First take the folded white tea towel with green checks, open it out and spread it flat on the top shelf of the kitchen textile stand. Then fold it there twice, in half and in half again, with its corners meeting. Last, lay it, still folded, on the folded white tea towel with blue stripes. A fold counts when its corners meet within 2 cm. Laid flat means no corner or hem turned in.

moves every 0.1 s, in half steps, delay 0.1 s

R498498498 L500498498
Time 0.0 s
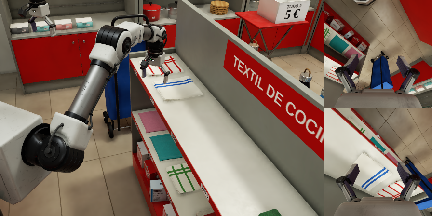C536 R495672542500600500410500543096e462598472 L370633569500600500410500543096e337571497

R493508485504508502500
R482524461511520505500
R477534442515528507500
R474536434517532509500
R474536438519532508500 L498498496
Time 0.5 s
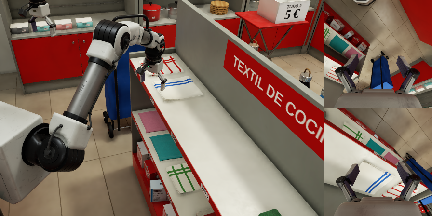C536 R492677535497600507416494554096e462592467 L371633569500600499410500543096e337572497

R475540442521532508500
R479544448523530506500
R481548449523530506494
R484556451522528500500
R486568453522528494481
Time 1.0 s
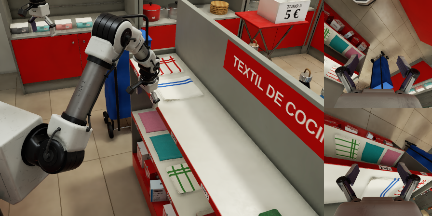C536 R487688522496596526434478572092e464583455 L371633569500600499410500543096e337572497

R490570459519524488500
R495568466511518483500
R498566474506516481487
R498576476502516478500
R502592474500518474485
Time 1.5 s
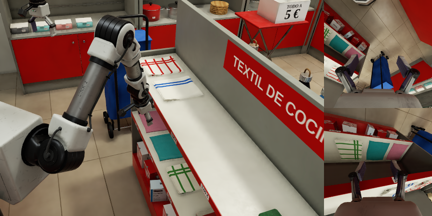C536 R486708513514592537445476580064e465587460 L371633569500600500410500543096e337572497

R505604471495518472500
R506608475496518474485
R510610477496518478500
R516608480496518480492
R527606486497518484500
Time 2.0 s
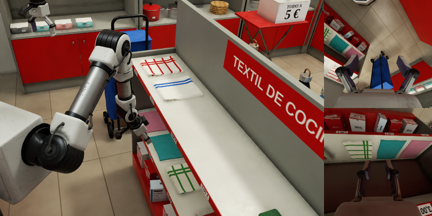C536 R488734507537588529455490589032e461608480 L370633569500600500410500543096e337572497

R535604493497516484500
R546602500497514488500
R555596507497510490500
R565590512495508492500
R570584516495506492500
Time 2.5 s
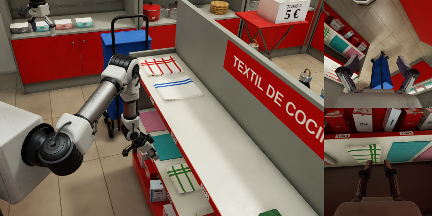C536 R500758508548585522464497593032e470634487 L371633569500600500410500543096e337572497

R574582517
R574580519498502496500
R558562515
R529530509
hold
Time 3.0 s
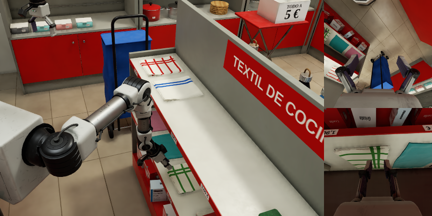C536 R515775511551584518466500594032e478651486 L371633569500600500410500543096e337571497

hold
hold
hold
R502502500
R507516505
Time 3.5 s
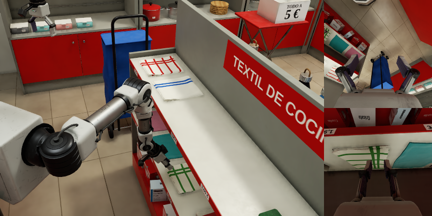C536 R515775511551584519466500594032e478652485 L371633569500600500410500543096e337572497

R513532511
R515544515
R517544514
R511528509500500500500
hold
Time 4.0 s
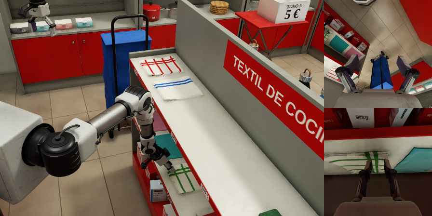C536 R519784514551584518466500594032e479661485 L371633569500600500410500543096e337572497

hold
hold
hold
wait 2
R500496496
hold
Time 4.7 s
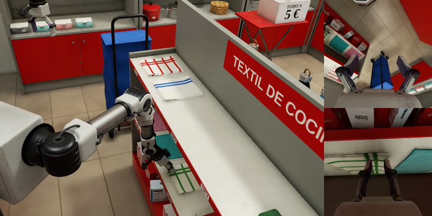C536 R519784514551584518466500594032e479663485 L371633569500600500410500543096e337572497

hold
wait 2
R498500498
hold
R498502498
R500502498
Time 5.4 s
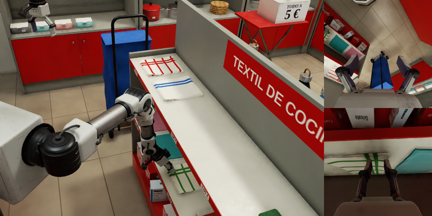C536 R519784514551584518466500594032e479663485 L371633569500600500410500543096e337572497

hold
R500500498
R498502498
hold
R498502498
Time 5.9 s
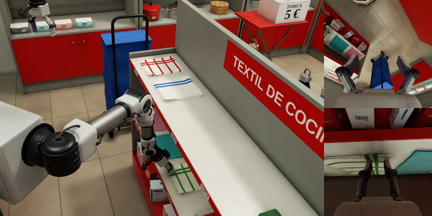C536 R519785514551584518466500594032e479664485 L371633569500600500410500543096e337572497

R500502498
hold
R500502498
hold
R498502498
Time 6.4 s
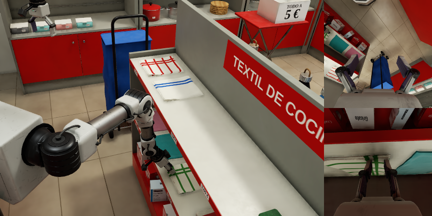C536 R519786514551584518466500594032e479665485 L371633569500600500410500543096e337571497

R498498498
hold
R500498498
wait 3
R500498498500500500490
R500498498500500500490
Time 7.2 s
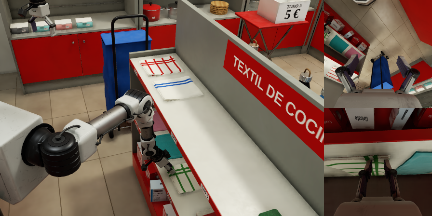C536 R519786514551584518466500594032e479665485 L371633569500600500410500543096e337572497

R500496498
hold
hold
R498498498
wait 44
R500498498500500500493
hold
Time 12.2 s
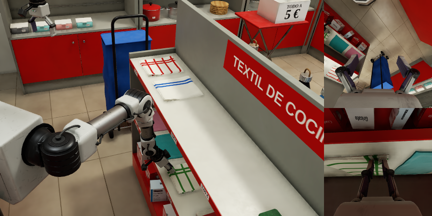C536 R519786514551584518466500594022e479664485 L371633569500600500410500543096e337572497

hold
hold
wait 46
R498498498500500500493
hold
hold
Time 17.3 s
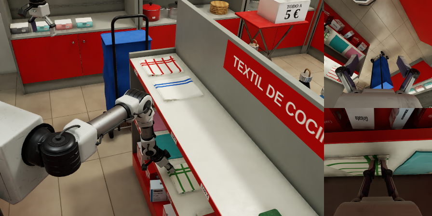C536 R519786514551584518466500594011e479664485 L371633569500600500410500543096e337572497

hold
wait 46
R500498498500500500495
hold
hold
hold
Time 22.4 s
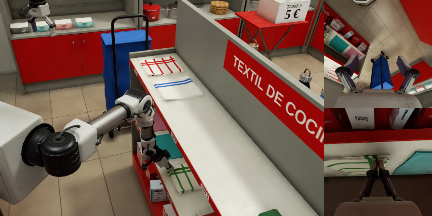C536 R519786514551584518466500594002e479664485 L371633569500600500410500543096e337572497

hold
hold
R491478495 L503520492496486496500
R483458491502500498500 L509542487489474493500
R477444492 L513556485485466491500
R477444490 L513556485485466489500
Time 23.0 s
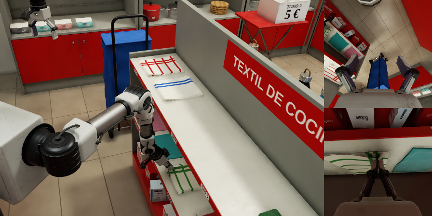C536 R517781513551584519466500594002e478660485 L372638568503600495406504533096e337572498

R479444490 L513556485485464489500
R479446490 L513554485485464489500
R479446490500500500500 L513552485485464491500
R479446492 L513554485487466491500
R477446492502500502500 L513554485487466491500
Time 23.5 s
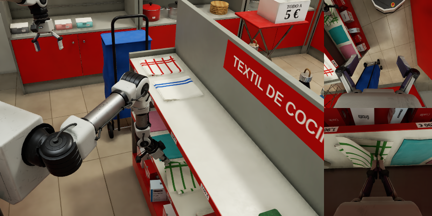C536 R512768512552583519466499594002e476647486 L376652564513598485401514502096e336574503

R475448490 L513554485487466489500
R471446491502498500500 L513554485485464489500
R469446491502498500500 L513554485485466489500
R465442489502498500500 L515554487485466489500
R463442489502498502500 L515554487487466489497
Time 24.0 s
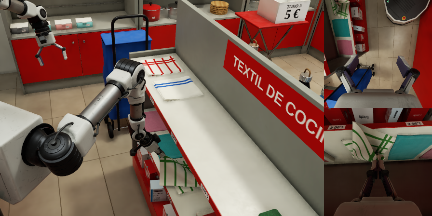C536 R504753510551583522465497594002e471630486 L380667561528594479407520468096e335578509

R461444489502498502500 L513554485487464491500
R461444489504498502500 L513552485487464491500
R461444489504498502500 L513552485485464491500
R461444491 L515554487485466489500
R463442493502498504500 L515554487487466489500
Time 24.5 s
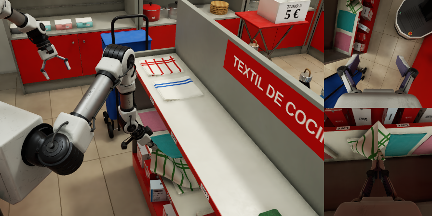C536 R496741508550583525463494593002e464619485 L383679558540589478421521442093e334581513

R465442493502496504500 L515552487487466489500
R467440493502494504500 L515550485487464491500
R467440495503494506500 L517550484487466491500
R470438497501494508500 L517550484487466491500
R472438499501494508500 L517552484487466489500
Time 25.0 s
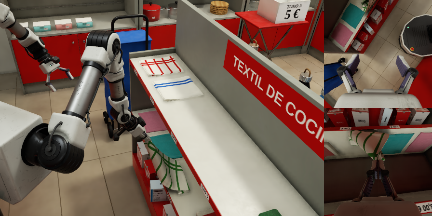C536 R487727506546584528460491591002e452605481 L387693555552583481443518420093e335586519

R474440500501492508500 L517550486487464489500
R476438502501490508500 L517550486485464489500
R478436502499490510500 L517550484485464489497
R478434502499490510500 L517548484487466491500
R478434504501492510500 L519548484487466491500
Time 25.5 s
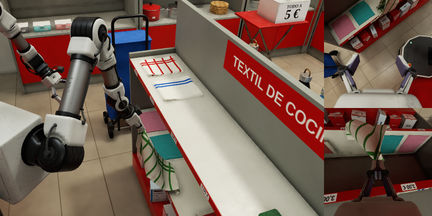C536 R481712507538587531455489588002e444591472 L391705552563576489471510405090e338593526

R478436504501492510500 L519548484487466489500
R478436504501490510500 L522554482487468487500
R478436504499490510500 L524562482487474485500
R478438504499492510500 L532576475488490479500
R478438506499492512500 L539590468491504473500
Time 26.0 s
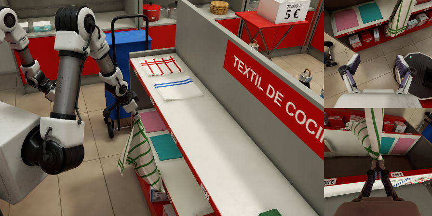C536 R476694508528590533449485585002e437577458 L397721548573568496496499400090e348608533

R476442504497492512500 L545596464493514468500
R476440504495492512500 L547598462495516468500
R476436502493494511500 L549596459495518466500
R476430502493494511500 L551594459495518466500
R474426504491496509500 L552594457493518465500
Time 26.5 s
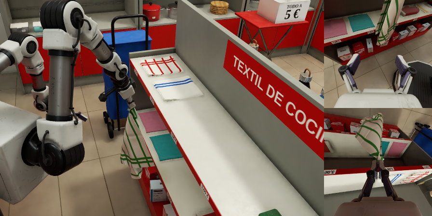C536 R470680509518594530446484583002e431571447 L409745539587547483483495402090e359642541

R474428504489496511500 L553592459493516467500
R474430502487496511500 L552592457493516467500
R474432502487496511500 L555592459495516466500
R474434502485496511500 L554592457495518466500
R476436502485496509500 L552588457493516467500
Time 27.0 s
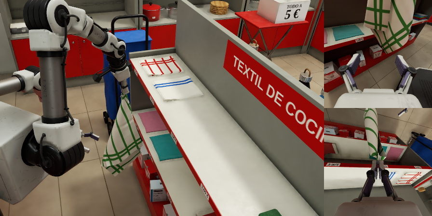C536 R465664510511597522445488583002e426568441 L421766531592523469469496405090e364672538

R478444502489496507500 L545578462493514470500
R482454502492496503500 L537566467496510476500
R484460501492496503500 L532554475498508480500
R488470501 L522538480499506484500
L511516487
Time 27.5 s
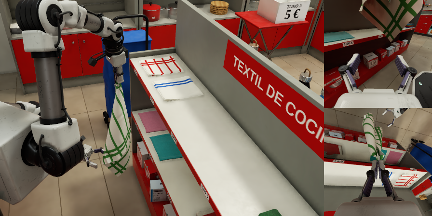C536 R460652510506599513443493582002e422567438 L431784523591502458458499409090e361708522

hold
L500498498
R500498498
hold
hold
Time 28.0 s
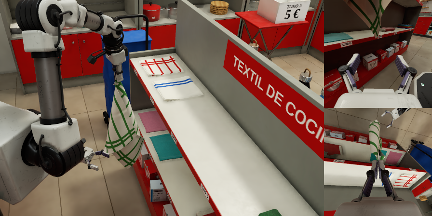C536 R460652510506599513443493582002e422567438 L431785522590500457457500410090e359716516

hold
L500494496
hold
hold
hold
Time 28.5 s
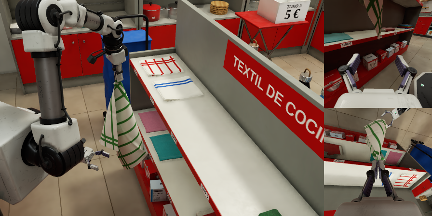C536 R460651510506599513443493582002e422567438 L432785522591500458458500409090e360715517

hold
hold
hold
hold
R500496498 L498494498
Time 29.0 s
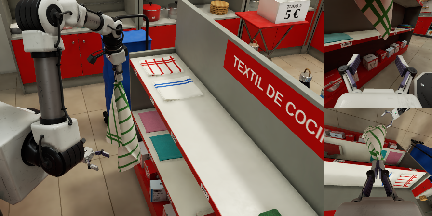C536 R460651510506599513443493582002e422567438 L432785522590500457457500410090e359715517

R500488498e503492506 L498486498e498492498
R498476498e503478506 L498474500e498480498
R498462496e501464506 L498462498e497470494
R498452496e502458504 L498450498e500454500
R500442498e504454502 L500440498e505440508
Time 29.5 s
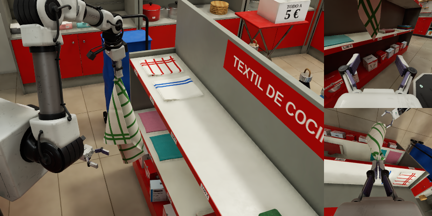C536 R460646510506599513443493582002e422563438 L431779522591500457457500409090e360710518

R500442498e504454504 L500442498e505442508
R500448498e502454504 L500448498e502450502
R498454498e503456506 L498452498e498458498
R498452498e503456506 L498450498e498458498
R498450498e503456506 L498450498e498456498
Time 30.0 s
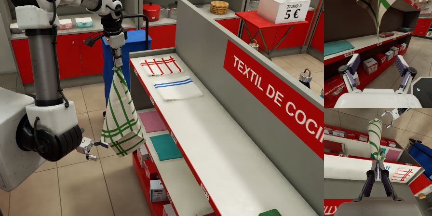C536 R460634510506599513443493582002e422552438 L431767522591500458458500409090e361697519

R500454498e503456506 L500454498e498462496
R500454498e503458506 L500454498e498460496
R500456498e503458508 L500456498e497462494
R498454498e503458506 L498454498e498460496
R498456496e503458506 L498454496e498460496
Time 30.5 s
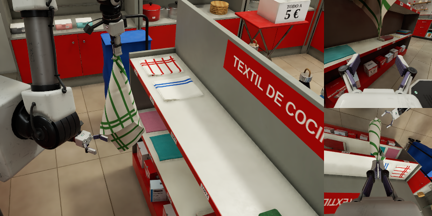C536 R460622510506599513443493582002e422541438 L432756522591500457457500409090e361685519

R498452498e503456506 L498450498e500456500
R500456498e505456508 L500454498e498460496
R500454498e505456508 L500452498e498460496
R500454496e505456506 L500454498e497460494
R498454496e503458506 L498454498e498462496
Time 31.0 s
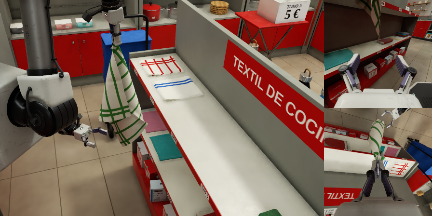C536 R460612510506599513443493582002e422530438 L431745522591500457457500409090e361674519

R498462498e503460510 L498462498e493474489
R498474498e503466512 L498472498e490488483
R500488498
hold
hold
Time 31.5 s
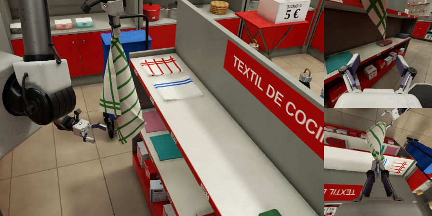C536 R460605510506599513443493582002e422521438 L431738522590500457457500410090e359668517

hold
hold
hold
hold
hold
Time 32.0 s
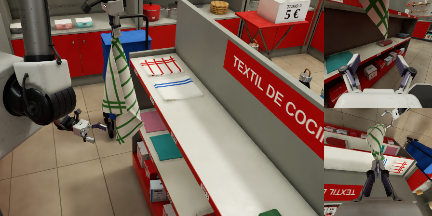C536 R460605510506599513443493582002e422521438 L431738522590500457457500410090e359668517

hold
hold
hold
hold
hold
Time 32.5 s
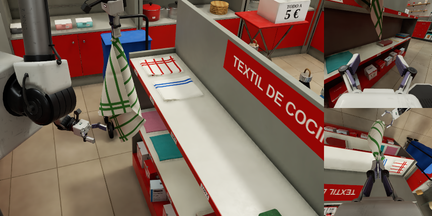C536 R460605510506599513443493582002e422521438 L431738522590500457457500410090e359668517

hold
hold
hold
hold
hold
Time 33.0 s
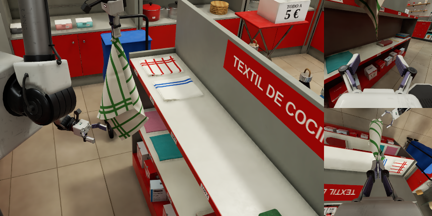C536 R460605510506599513443493582002e422521438 L431738522590500457457500410090e359668517

hold
hold
hold
hold
hold
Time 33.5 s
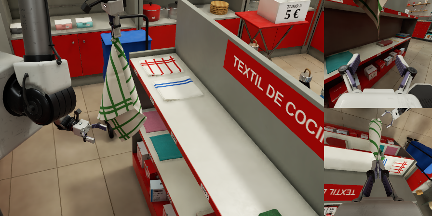C536 R460605510506599513443493582002e422521438 L431738522590500457457500410090e360668517

hold
hold
hold
hold
hold
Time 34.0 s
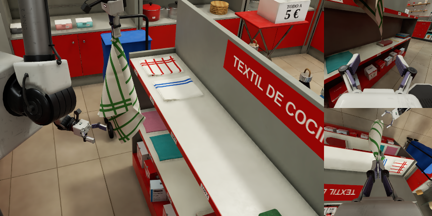C536 R460605510506599513443493582002e422521438 L431738522590500457457500410090e360668517

hold
hold
hold
hold
hold
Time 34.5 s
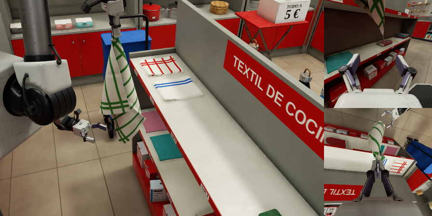C536 R460605510506599513443493582002e422521438 L431738522590500457457500410090e360668517

hold
hold
hold
hold
hold
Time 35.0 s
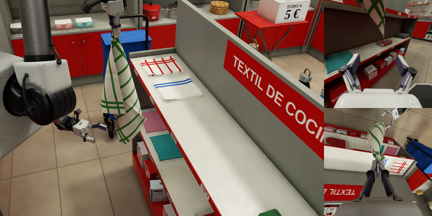C536 R460605510506599513443493582002e422521438 L431738522590500457457500410090e360668517

hold
hold
hold
hold
hold
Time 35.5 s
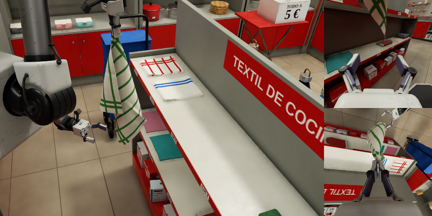C536 R460605510506599513443493582002e422521438 L431738522590500457457500410090e360668517

hold
hold
hold
hold
hold
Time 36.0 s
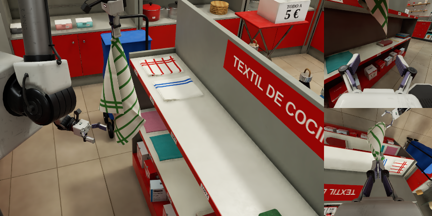C536 R460605510506599513443493582002e422521438 L431738522590500457457500410090e360668517

hold
hold
hold
hold
hold
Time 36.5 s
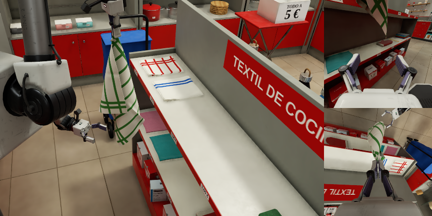C536 R460605510506599513443493582002e422521438 L431738522590500457457500410090e360668517

hold
hold
hold
hold
hold
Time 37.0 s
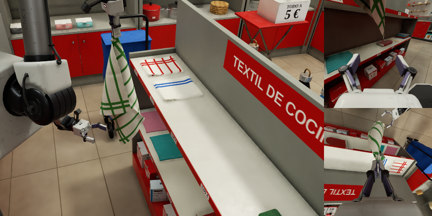C536 R460605510506599513443493582002e422521438 L431738522590500457457500410090e360668517

hold
hold
hold
hold
hold
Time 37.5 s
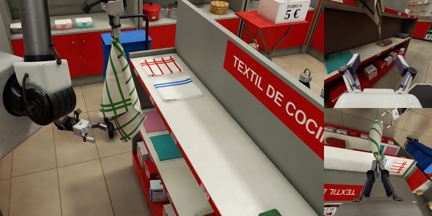C536 R460605510506599513443493582002e422521438 L431738522590500457457500410090e360668517

hold
hold
hold
hold
hold
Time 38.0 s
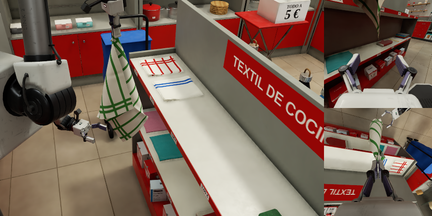C536 R460605510506599513443493582002e422521438 L431738522590500457457500410090e360668517

hold
hold
hold
hold
hold
